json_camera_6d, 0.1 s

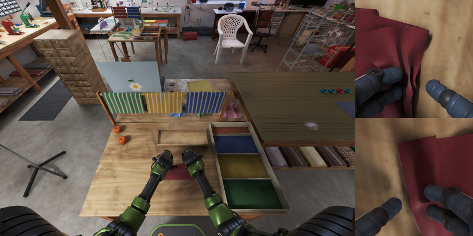R 72 304 956, 0 62 78, 0 78 -62, 24, tips 0 -22 145, 12 20 147, -12 20 146. L -67 316 947, 0 62 79, 0 -79 62, 25, tips 0 22 145, 12 -20 146, -12 -20 147. Base. Head 0 48. Camera 941, 0 -67 -74
{"right": {"position": [0.072, 0.304, 0.956], "rotation": [1.000, 0.000, 0.000, 0.000, 0.784, -0.621], "gripper": 0.024, "thumb": [0.000, -0.022, 0.145], "index": [0.012, 0.020, 0.147], "middle": [-0.012, 0.020, 0.146]}, "left": {"position": [-0.067, 0.316, 0.947], "rotation": [-1.000, 0.001, 0.005, 0.002, -0.785, 0.619], "gripper": 0.025, "thumb": [0.000, 0.022, 0.145], "index": [0.012, -0.020, 0.146], "middle": [-0.012, -0.020, 0.147]}, "base": [0.000, 0.000, 0.000], "head": [-0.001, 0.837]}

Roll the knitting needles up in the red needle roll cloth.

{"right": {"position": [0.072, 0.298, 0.966], "rotation": [1.000, 0.000, 0.000, 0.000, 0.825, -0.565], "gripper": 0.031, "thumb": [0.000, -0.024, 0.145], "index": [0.012, 0.023, 0.147], "middle": [-0.012, 0.023, 0.146]}, "left": {"position": [-0.067, 0.309, 0.958], "rotation": [-1.000, 0.000, 0.005, 0.003, -0.825, 0.565], "gripper": 0.030, "thumb": [0.000, 0.024, 0.145], "index": [0.012, -0.023, 0.146], "middle": [-0.012, -0.023, 0.147]}, "base": [0.000, 0.000, 0.000], "head": [-0.004, 0.837]}
